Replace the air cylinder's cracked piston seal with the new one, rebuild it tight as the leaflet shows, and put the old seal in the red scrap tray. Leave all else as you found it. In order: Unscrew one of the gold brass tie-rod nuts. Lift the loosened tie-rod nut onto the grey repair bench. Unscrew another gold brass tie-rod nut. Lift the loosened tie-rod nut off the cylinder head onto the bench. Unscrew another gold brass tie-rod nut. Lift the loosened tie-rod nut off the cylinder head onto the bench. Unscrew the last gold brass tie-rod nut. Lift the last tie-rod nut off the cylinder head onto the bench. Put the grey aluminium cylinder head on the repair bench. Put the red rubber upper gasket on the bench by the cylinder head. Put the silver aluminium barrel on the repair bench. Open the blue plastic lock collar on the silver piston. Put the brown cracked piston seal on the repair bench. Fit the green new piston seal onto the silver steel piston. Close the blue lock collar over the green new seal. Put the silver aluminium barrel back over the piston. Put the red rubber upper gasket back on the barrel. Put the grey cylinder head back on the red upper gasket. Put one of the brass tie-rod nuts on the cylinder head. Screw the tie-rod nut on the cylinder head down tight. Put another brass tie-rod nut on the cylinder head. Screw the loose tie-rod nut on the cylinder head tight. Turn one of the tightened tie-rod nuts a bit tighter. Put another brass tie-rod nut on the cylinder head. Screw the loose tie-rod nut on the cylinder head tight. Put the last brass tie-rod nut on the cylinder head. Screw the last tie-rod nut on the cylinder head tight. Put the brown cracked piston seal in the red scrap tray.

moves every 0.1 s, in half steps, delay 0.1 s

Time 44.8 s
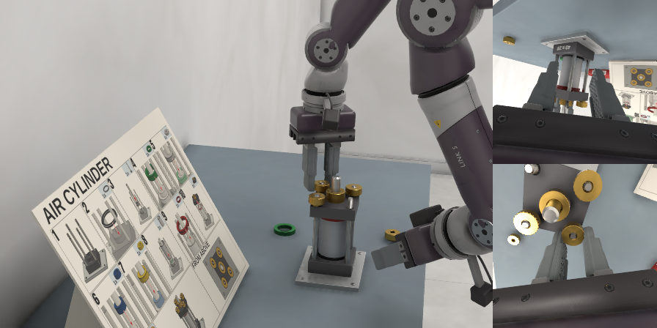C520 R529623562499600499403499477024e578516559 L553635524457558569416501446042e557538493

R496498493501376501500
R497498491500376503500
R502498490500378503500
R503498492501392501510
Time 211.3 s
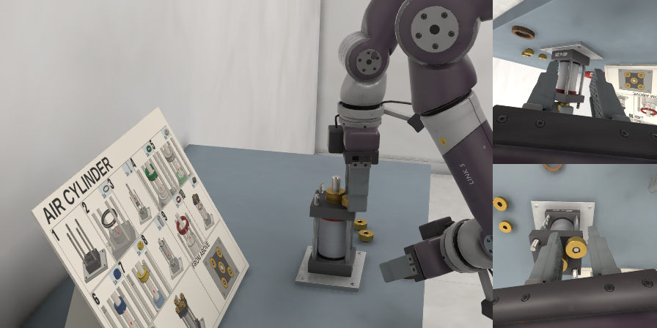C520 R541623544500600500498500400034e582509548 L555637518457558569415501447042e555541486

hold
R502498496500550500466
R500498492500598500500
R499498490501620501500
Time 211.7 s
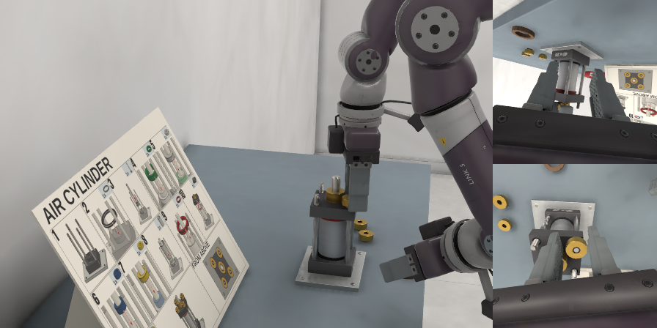C520 R541623544500600500492500400025e582509548 L555637518457558569415501447042e555541486

R497498491501620501500
R496498493500620500500
R493498493500622500500
R493498495500620500500
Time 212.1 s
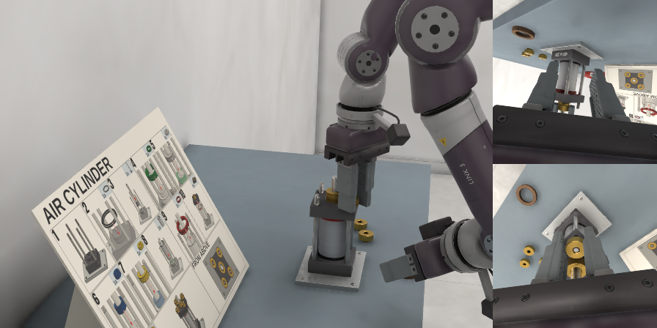C520 R540623542499600500419500442025e582510546 L555637518457558569415501447042e555541486

R492498497500618500500
R490498498500620500500
R492498500500604500510
R497498500499522501500
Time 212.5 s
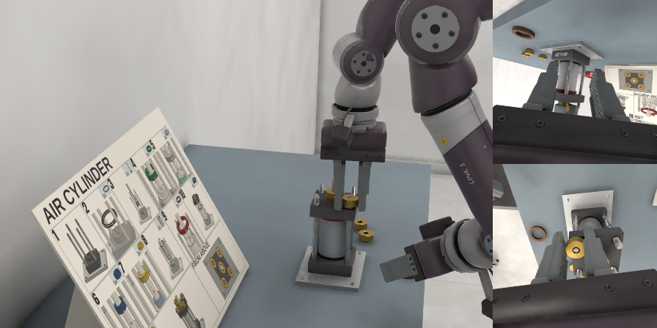C520 R539623542500600500403500524025e581511546 L556637518457558569415501447042e555541486

R507500499500432500500
R513500499500384500500
R514498501500376500500
R514498503499378501500
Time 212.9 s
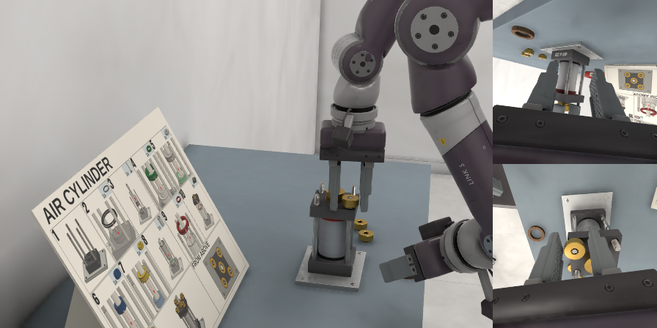C520 R539623541499600500400499499035e582511546 L555637518457558569415501447042e555541486

R511498506499376501500
R510498507500376500500
R508498509500376500500
R507498510500376500500
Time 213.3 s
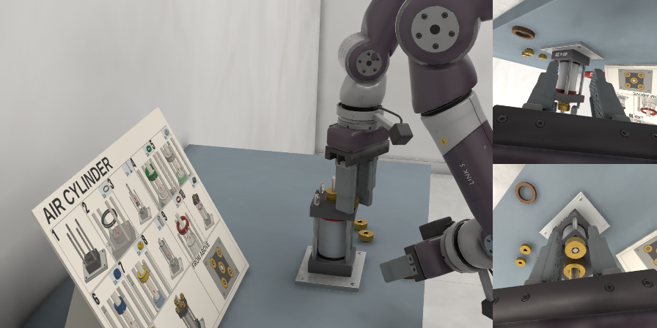C520 R541623542499600500437499422035e582510547 L555637518457558569415501447042e555541486

R504498510500394500465
R503498503500474500500
R502498496500566500500
R500498492501614499500
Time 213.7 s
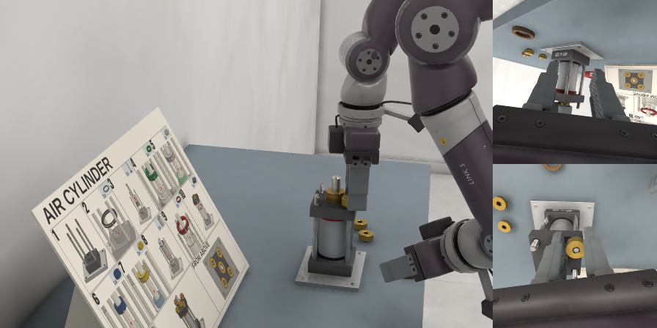C520 R541623544499600499495499400025e582509548 L555637518457558569415501447042e555541486

R497498491501624499500
R495498491500626500500
R493498493500624500500
R492498494500622500500
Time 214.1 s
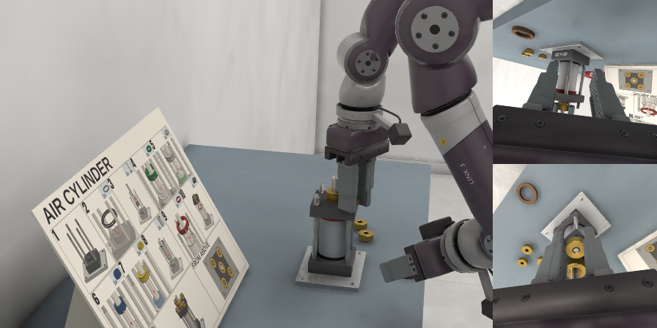C520 R540623542500600500421500439025e582510547 L555637518457558569415501447042e555541486

R492498497500624500500
R490498498500624500500
R492498500500608500510
R497498500500524500500
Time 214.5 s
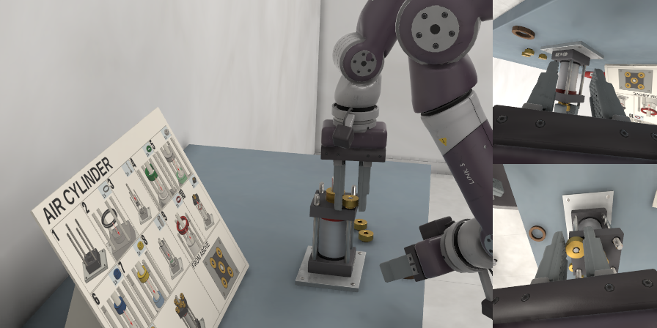C520 R539623542499600500403500523025e582511546 L556637518457558569415501447042e555541486

R506498497500434500500
R511500498500386500500
R514498501500374500500
R514498503500374500500
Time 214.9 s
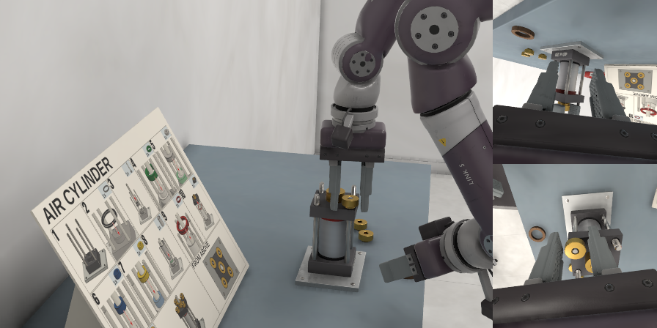C520 R539623541500600500400500501035e582511546 L555637518457558569415501447042e555541486

R511498506499378501500
R510500507499376501500
R508500509500376500500
R507498510500376500500
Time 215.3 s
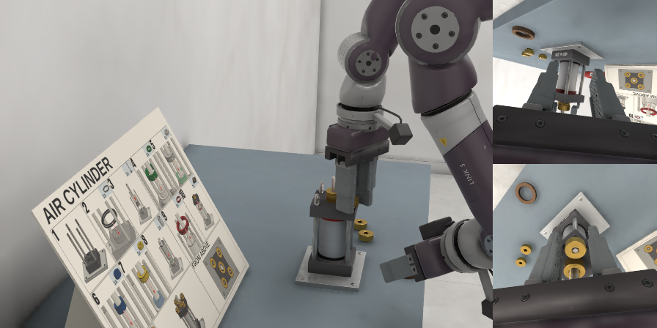C520 R540623542499600499429499430035e582510547 L556637518457558569415501447042e555541486

R504496510500392500465
R503498503500476500500
R502498496500566500500
R500498492500616500500
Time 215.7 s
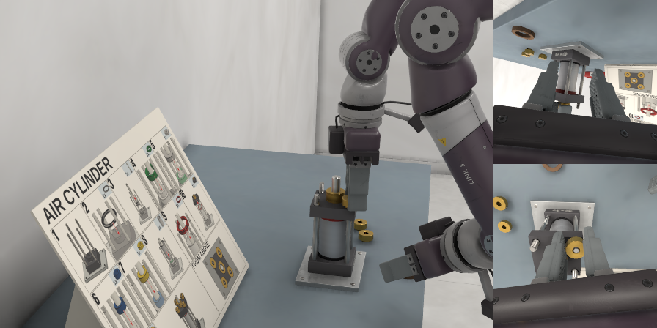C520 R541623544499600499499499400025e582509548 L555637518457558569415501447042e555541486

R497498491501624499500
R495498491501624499500
R493498493500622500500
R492498494500624500500
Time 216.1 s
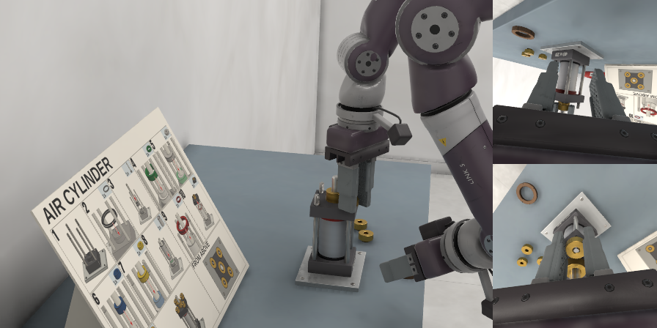C520 R540623542500600500421500439024e582510547 L555637518457558569415501447042e555541486

R492498497500624500500
R490498498500624500500
R492498500500608500510
R497498500500524500500
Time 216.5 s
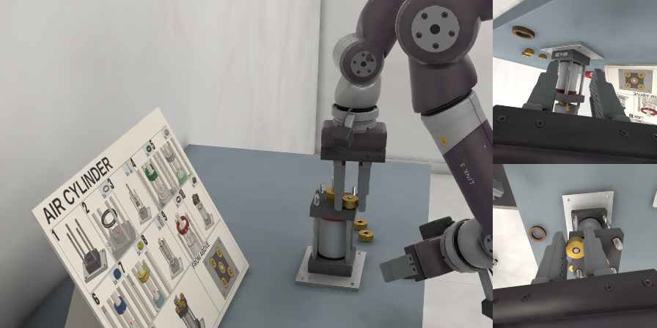C520 R539623542500600500403500523024e581511546 L556637518457558569415501447042e555541486

R506498497500436500500
R513500499500390500500
R514498501499380501500
R511498503499380501500
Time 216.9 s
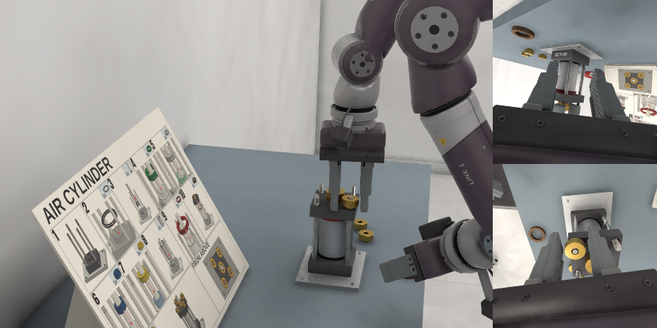C520 R539623541500600500400500502034e582511546 L555637518457558569415501447042e555541486

R511498506500380500500
R510500507500382500500
R510498507500380500500
R508498509500380500500
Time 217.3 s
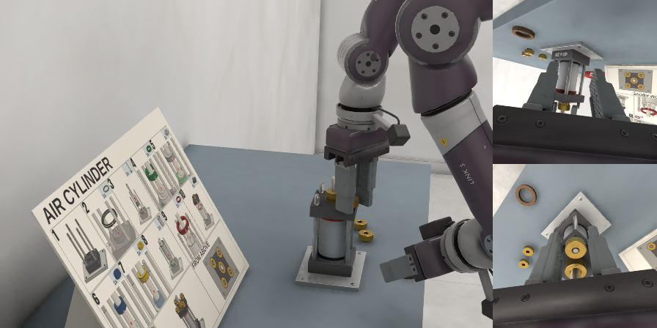C520 R541623542499600500434499425034e582510547 L555637518457558569415501447042e555541486

R505498512500390500500
R504498507500430500500
R503498503500470500500
hold
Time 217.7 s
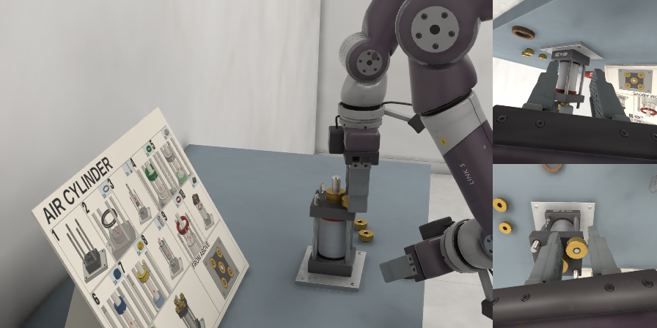C520 R541623544500600500498500400034e582509548 L555637518457558569415501447042e555541486

hold
R500498497500550500466
R499498493500598500500
R497498491500618500500
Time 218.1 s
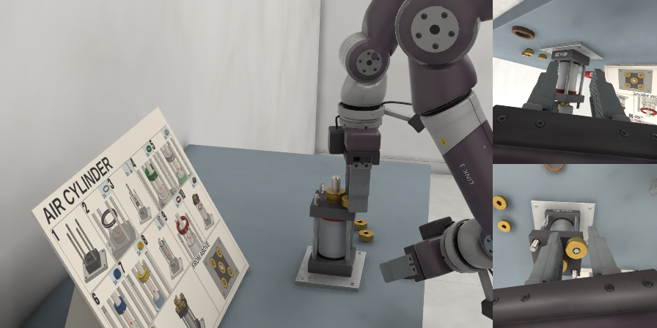C520 R541623544500600500491500400029e582510548 L555637518457558569415501447042e555541486

R497498491501620499500
R493498493501620499500
R493498493500620500500
R490498495501618501500
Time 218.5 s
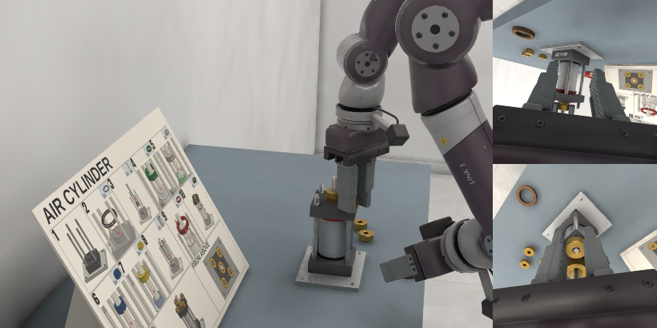C520 R540623542500600500418500442025e582510547 L556637518457558569415501447042e555541486

R490498498501620501500
R489498500500620500500
R490498501500604500510
R497498500500520500500
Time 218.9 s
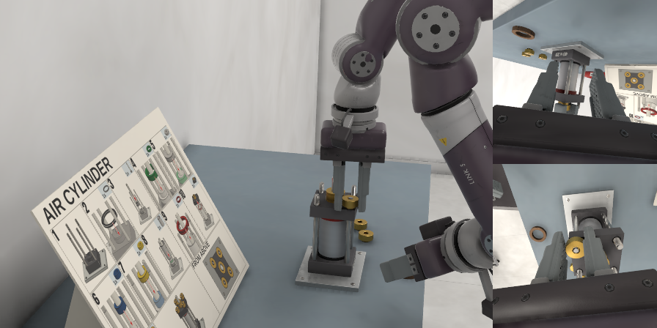C520 R539623542500600500401500514025e581511546 L556637518457558569415501447042e555541486

R507498499500432500500
R514498498500386500500
R514498501499378501500
R514498503499374501500
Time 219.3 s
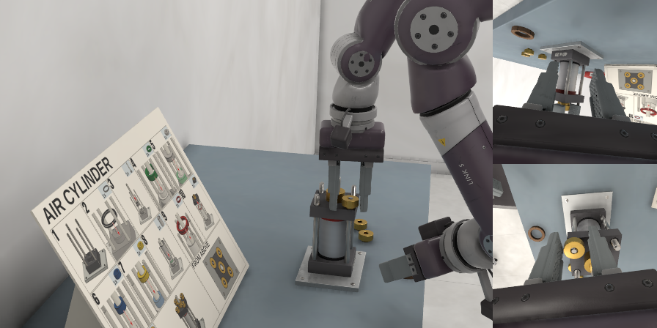C520 R539623541500600500400500501035e582511546 L555637518457558569415501447042e555541486

R511498506500376500500
R510500507500376500500
R508500509500376500500
R507498510500378500500
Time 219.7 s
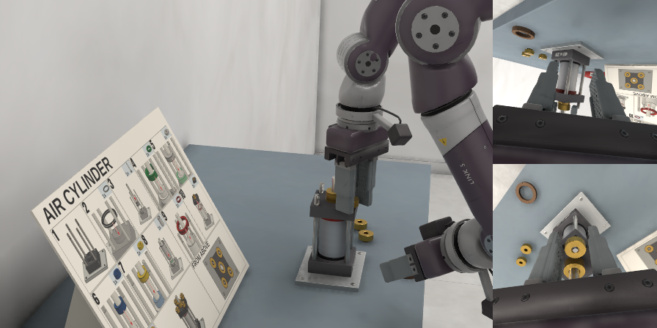C520 R541623542499600500437500422035e582510547 L555637518457558569415501447042e555541486

R505498509500394500465
R503498503500476500500
R502498496500566500500
R499498493500614500500
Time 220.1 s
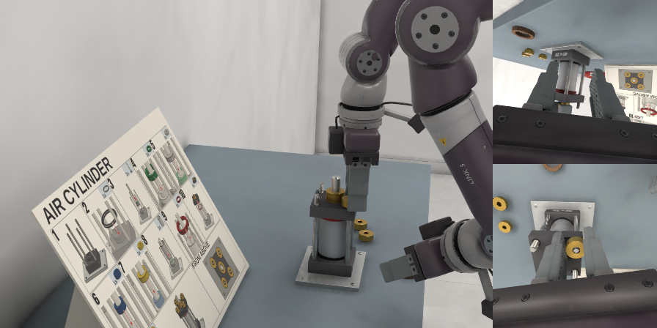C520 R541623544499600500499500400025e582510548 L555637518457558569415501447042e555541486

R497498491500622500500
R495498491500626500500
R493498493500624500500
R490498495500622500500
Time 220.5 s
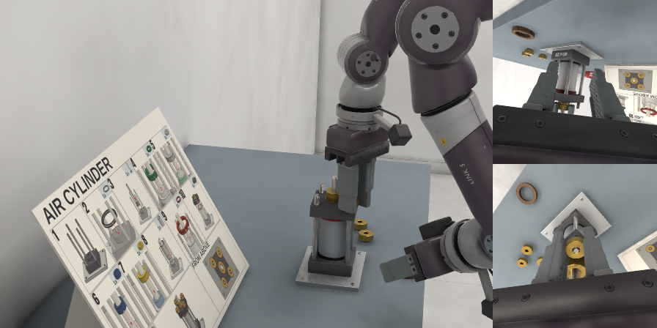C520 R540623542500600500421500439024e582510547 L555637518457558569415501447042e555541486

R490498498500622500500
R489498500500624500500
R490498501501608499510
R497498500500526500500
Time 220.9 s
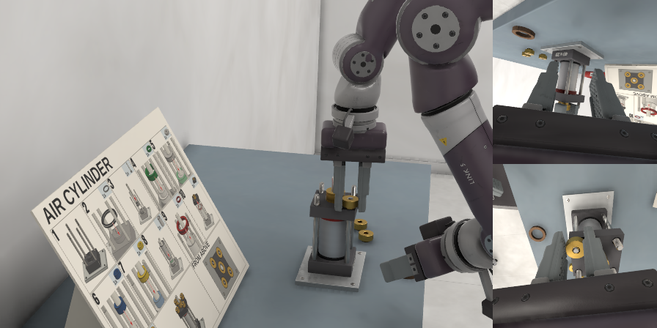C520 R539623542500600499403500523024e581511547 L556637518457558569415501447042e555541486

R503498497501432501500
R513498499500384500500
R514498501499378501500
R514498503499376501500
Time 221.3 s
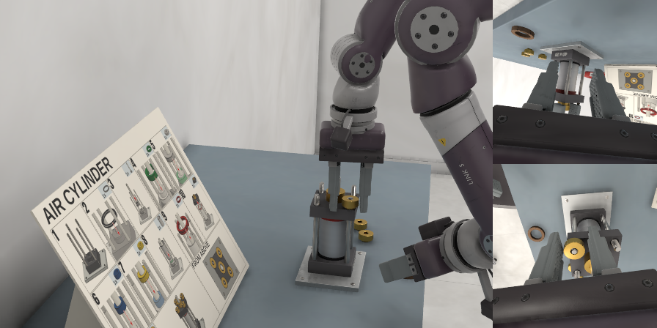C520 R538624541500600500401500512034e581511546 L555637518457558569415501447042e555541486

R513498505500376500500
R510498507500376500500
R508498509500376500500
R507498510500376500500
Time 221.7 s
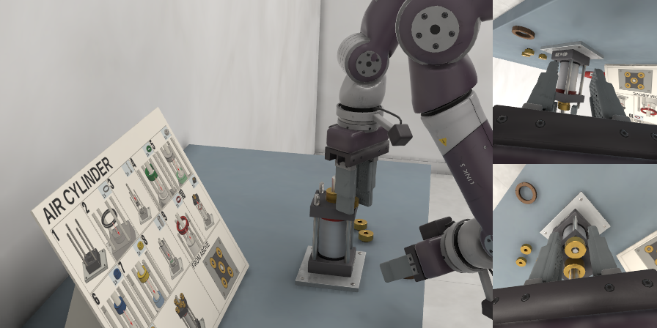C520 R540623542499600500429499430034e582510547 L556637518457558569415501447042e555541486

R504498510500394500466
R503498503500474500500
R502498496500562500500
R500498492500610500500
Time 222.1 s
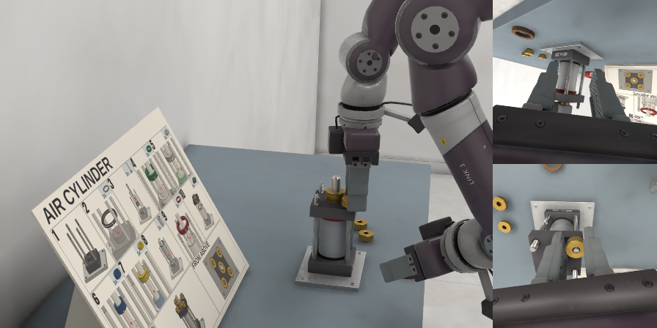C520 R541623544499600500499500400025e582510548 L555637518457558569415501447042e555541486

R497498491501622499500
R495498491501622499500
R493498493500618500500
R492498494500620500500
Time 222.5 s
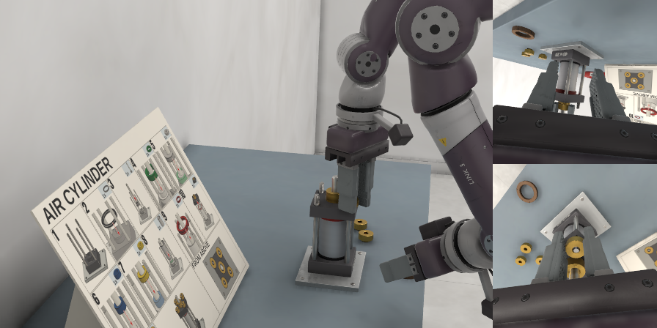C520 R540623542500600500423500436025e582510546 L556637518457558569415501447042e555541486

R490498495500620500500
R490498498500618500500
R489498500500610500500
R492498500500572500500
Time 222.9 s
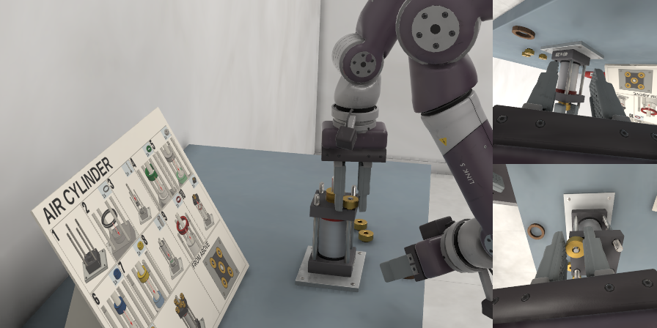C520 R539623542500600500402500517025e581511546 L556637518457558569415501447042e555541486

R496498498
hold
R497498497500500503500
hold
hold
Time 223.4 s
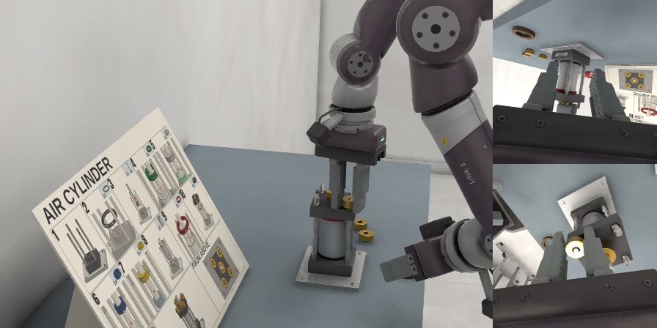C520 R538623542500600500412500548025e581512546 L556637518457558569415501447042e555541486

R497498497499498501510
R497498497499498501506
hold
hold
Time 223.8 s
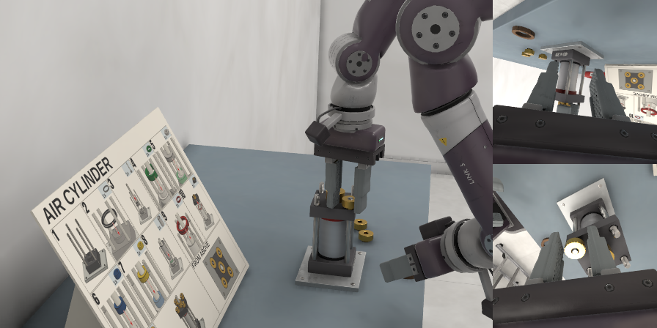C520 R537623542500600500412500548031e581512546 L555637518457558569415501447042e555541486

R504492502
R504462502
R504428504500496500500
R505410514500480500500
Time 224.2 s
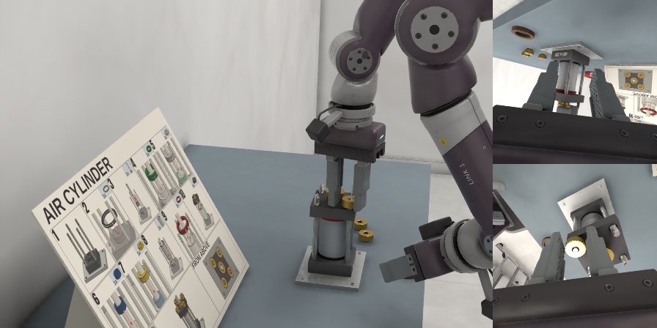C520 R538621542500600499412500547031e582509547 L555637518457558569415501447042e555541486

R513416532500462500504
R522446564500454500500
R532480593501452499500
R536504606501452499500
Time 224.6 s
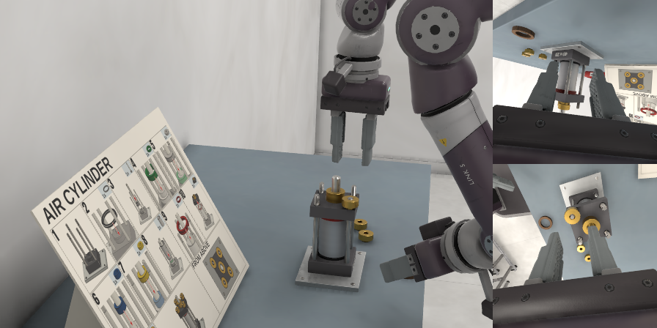C520 R539606546499600499405499531035e588497551 L556637518457558569415501447042e555541486

R537518608500452500500
R533538597500452500500
R529560585501452499500
R523584563501452499500
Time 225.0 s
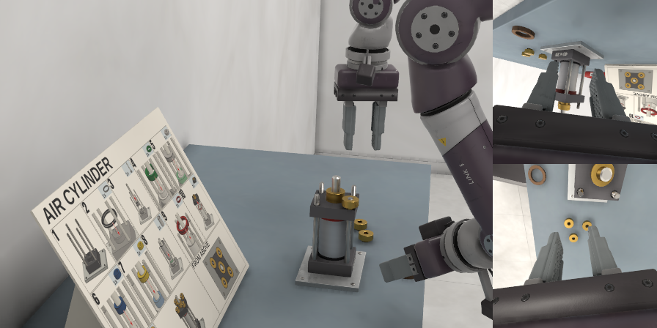C520 R546607567499600499400499497035e590497563 L555637518457558569415501447042e555541486

R517598544501452501500
R512606530501452501500
R509608522501454501500
R505600512501460501500
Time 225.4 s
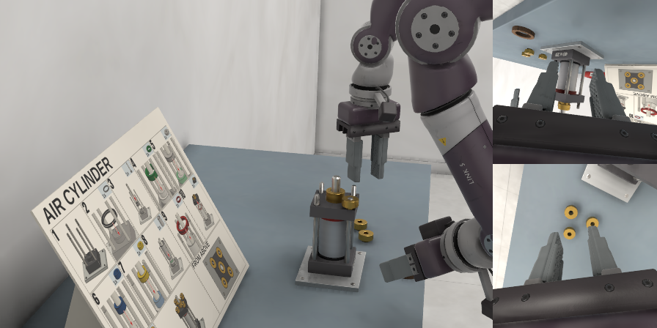C520 R550628580500600499409500460035e585511571 L555637518457558569415501447042e555541486

R504588504501470501500
R503550500501484501500
hold
hold
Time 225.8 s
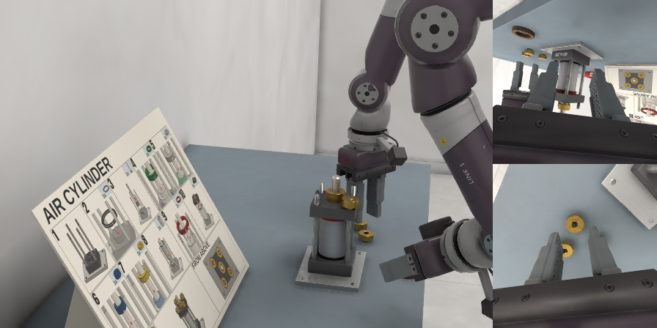C520 R551646582501600500419500441035e580526573 L555637518457558569415501447042e555541486

R501498499
hold
R500500500
R500512500
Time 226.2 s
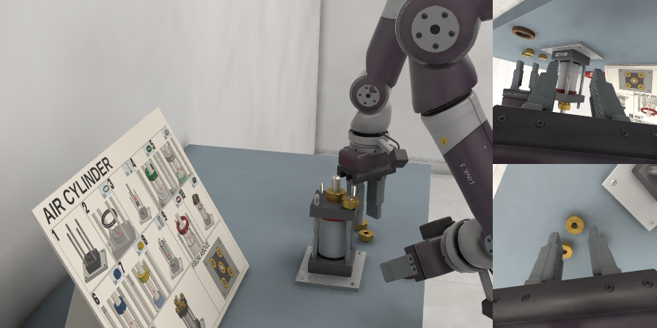C520 R551646581500600500420500441035e580526573 L556637518457558569415501447042e555541486

R500534500499498501500
R500544500
R499538501500498503500
R500522500
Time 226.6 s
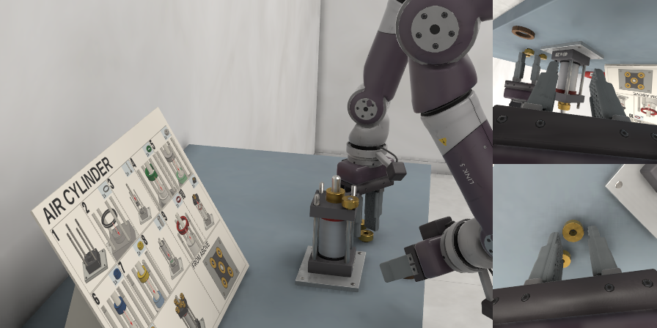C520 R550652581500600499420500440035e579532574 L556637518457558569415501447042e555541486

R501510499
R501502499500500500465
hold
hold
